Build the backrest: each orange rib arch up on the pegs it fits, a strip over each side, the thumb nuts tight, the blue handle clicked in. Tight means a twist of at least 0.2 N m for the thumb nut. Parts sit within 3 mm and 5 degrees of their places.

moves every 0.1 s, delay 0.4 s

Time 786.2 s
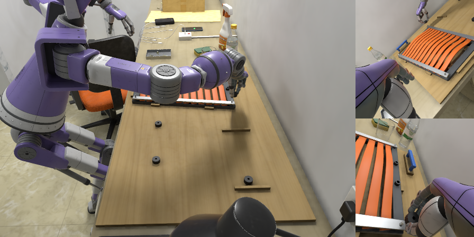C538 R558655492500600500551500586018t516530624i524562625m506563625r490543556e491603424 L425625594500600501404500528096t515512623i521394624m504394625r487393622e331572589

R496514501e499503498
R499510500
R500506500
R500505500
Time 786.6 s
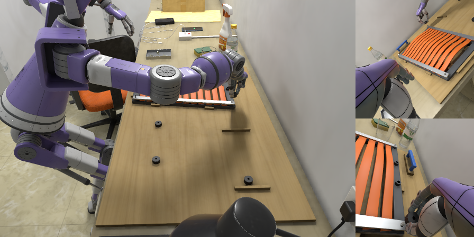C538 R557657492500600500552500586018t516530624i524562625m506563625r490543556e490603424 L425625594500600501404500528096t515512623i521394624m504394625r487393622e331572589

R500503500t500520494i498490496m500490496
R500503500
R500502500
hold
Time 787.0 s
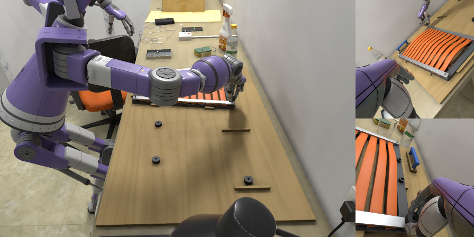C538 R557661492500600501552500586018t516530624i524562625m506563625r490543556e490605423 L425624594500600501404500528096t515512623i521394624m504394625r487393622e331572589

hold
hold
R500504500t502521493
R500507500499503500500
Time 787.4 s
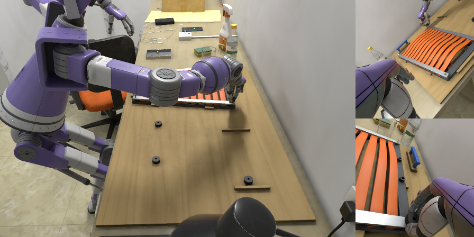C538 R557662493500600501552499586018t514529624i524561625m507563625r490543556e490605423 L425624594500600501404500528096t515512623i521394624m504394625r487393622e331572589

R500506500499516500500
R500502499500530500500
R499503500500539500500e497504493
R500502500500545500500e497519502
R500502500500551500500
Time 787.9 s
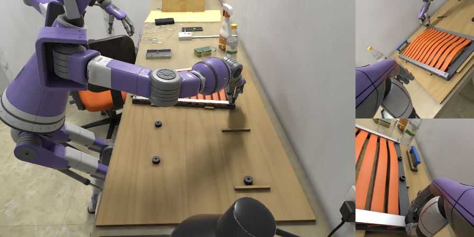C538 R557663493500600500553500585018t515529624i524561625m507563625r490543556e490606424 L425625594500600501404500528096t515512623i521394624m504394625r487393622e331572589

R500502500500555500500
R500502500500555500500t504520493
R500502500500539500500
hold
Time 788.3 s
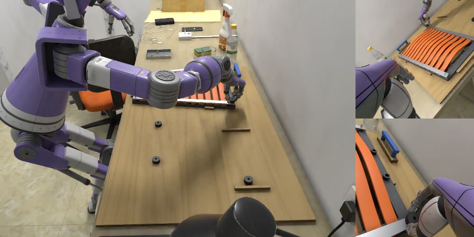C538 R557663493500600500587500549018t514530624i524561625m507563625r490543556e489607422 L425625594500600501404500528096t515512623i521394624m504394625r487393622e331572589

hold
hold
R500502499499498500500t503517495i499492498m499491497
R500503498500493500500t501506499i499497499m500497499
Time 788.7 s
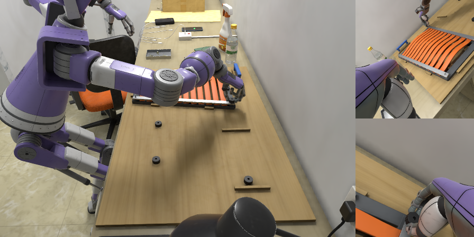C538 R557663493500600501599500483018t514530624i524561625m507563625r490543556e491611433 L425625594500600501404500528096t515512623i521394624m504394625r487393622e331572589

R500503498500480500500t500499500i500501500m500501500
R500503498500466501500i500501500
R499503498500460501500t499499500i500502500m500502500e495495474
R500501498500458500500t499498500i500502500m500503500
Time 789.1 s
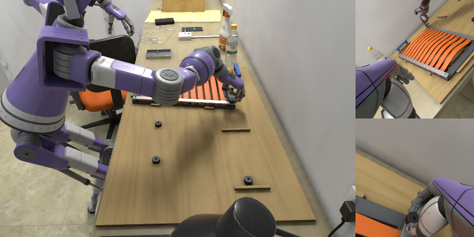C538 R557663493500600500598500480018t515530624i524561625m507563625r490543556e491611433 L425624594500600501404500528096t515512623i521394624m504394625r487393622e331572589

R500499499501458499500t499496500i500504500m500505500r500500501
R500499500501457500500t500497500i500504500r500499505
R501499500501458500500i500504500r500497506
R503499498500460500500i500502500r500498507
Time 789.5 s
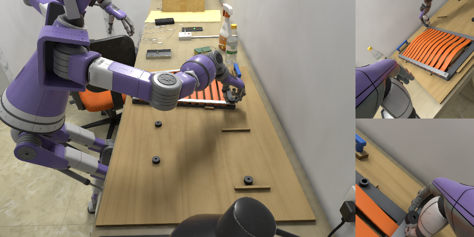C538 R557664492500600500598500521022t516527624i524564625m507565625r490543556e490610425 L425625594500600500404500528096t515512623i521394624m504394625r487393622e331572589

R509499491499475501500r500499505
R515499483497490502500
R514499477497498502500r500500502
R507500477i500498500
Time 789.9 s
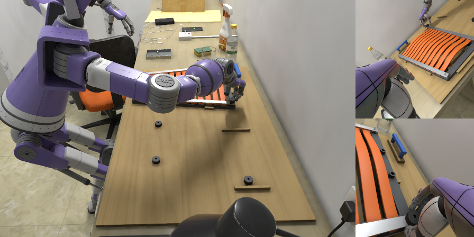C538 R556664492500600499575501567030t515524624i524569625m507569625r490542559e489610422 L425624594500600501404500528096t515512623i521394624m504394625r487393622e331572589

R495500481i500499500
R481500490e492498473
R465500506e491496471
R458500521
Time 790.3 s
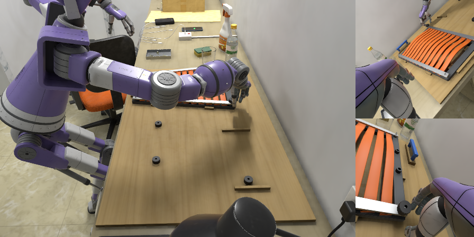C538 R561664486498600497551504586031t515524624i524571625m507569625r490540565e490610426 L425625594500600501404500528096t515512623i521394624m504394625r487393622e331572589

R464502531
R480504533i500503500m501506501
R503505522i500501500m501508503
R520501510
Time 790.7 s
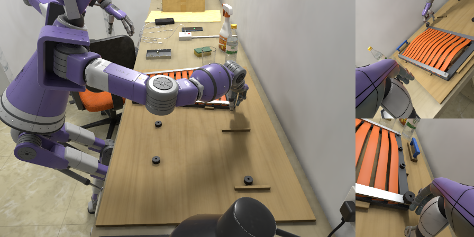C538 R555663481498600496552504585029t515524624i523567625m507569625r490540566e487609417 L425624594500600501404500528096t515512623i521394624m504394625r487393622e331572589

R534500492m500500501
R543500479m500499499
R535500471
R517500472m499497499
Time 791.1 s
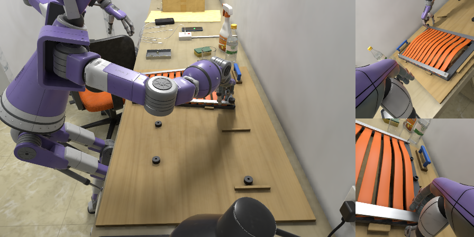C538 R547664493498600496551504586031t515524624i524570625m506570625r490540566e487610418 L425625594500600500404500528096t515512623i521394624m504394625r487393622e331572589

R496500480m500499500
R481499490e492497472
R465500507
R457500520
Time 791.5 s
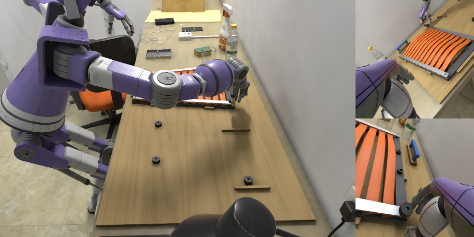C538 R561664487497600497551505586032t515524624i524571626m507570625r490540566e490610427 L425625594500600501404500528096t515512623i521394624m504394625r487393622e331572589

R465502530
R480505531m501505502
R503505523m501508503
R520501510m500503501
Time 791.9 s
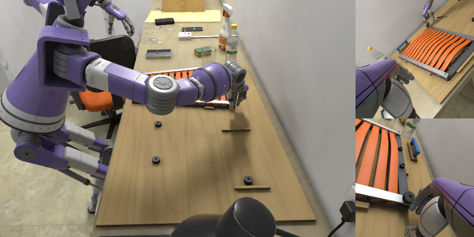C538 R555663482498600496552504585029t515524624i523566625m507569625r490540566e487609417 L425625594500600500404500528096t515512623i521394624m504394625r487393622e331573589

R534499493m500500499
R542500479m500499499
R535500471
R516501472
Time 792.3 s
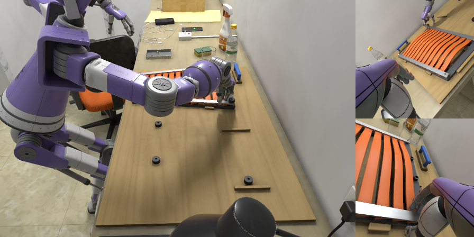C538 R547664493498600496552504586031t515524624i524570625m506570626r490540566e487610418 L425625594500600500404500528096t515512623i521394624m504394625r487393622e331573589

R496500480
R481499489e492497472
R465500506
R457500521
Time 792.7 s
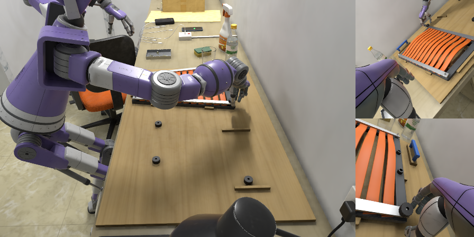C538 R561664487497600497551505586032t515524624i524571626m507570625r490540566e490610427 L425625594500600501404500528096t515512623i521394624m504394625r487393622e331573589

R465501530
R481504531m501504502
R504504521m501507503
R519501510m500502501
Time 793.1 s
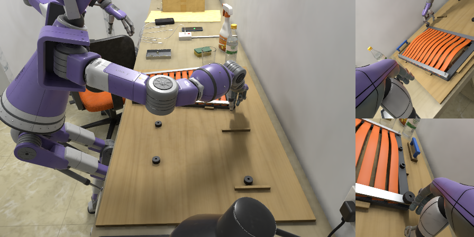C538 R555663482498600496552504585030t515524624i523567625m507570625r490540566e487609417 L425624594500600500404500528096t515512623i521394624m504394625r487393622e331573589

R534500493
R543500479m500499500
R535500471
R517501472
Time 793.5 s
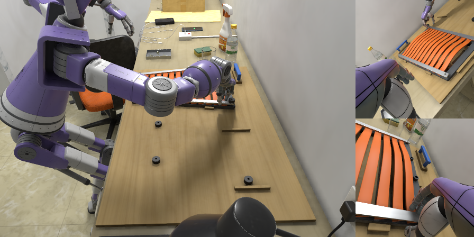C538 R547664493498600496551504586031t515524624i524570625m506570625r490540566e487610418 L425625594500600500404500528096t515512623i521394624m504394625r487393622e331573589

R496500480e495497481
R481500489
R465499506
R457500521
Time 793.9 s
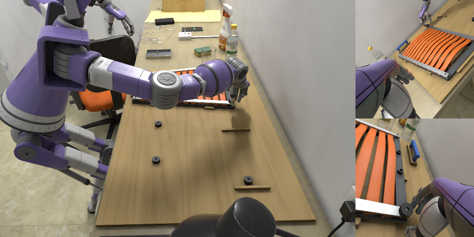C538 R561664487497600496551505586032t515524624i524572626m507570626r490540566e490610427 L425625594500600501404500528096t515512623i521394624m504394625r487393622e331572589

R464501530
R481504531m501505501
R504504522m501508502
R520501510m500502500
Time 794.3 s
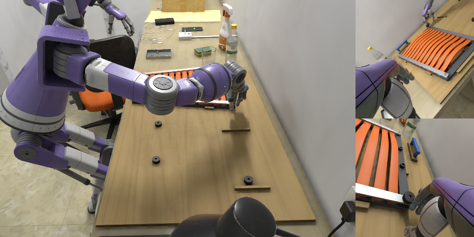C538 R555663482498600496552504585030t515524624i523567625m507570626r490540566e487609417 L425624594500600500404500528096t515512623i521394624m504394625r487393622e331572589

R534499492
R542499479m500499500
R534500471
R517501472e500496497
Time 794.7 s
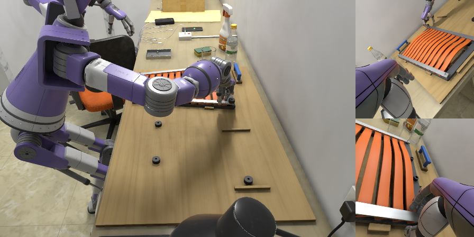C538 R546664492498600496552504586031t515524624i524570625m506569625r490540566e487610418 L425625594500600500404500528096t515512623i521394624m504394625r487393622e331572589

R496500480
R481499490
R465501506
R457501520
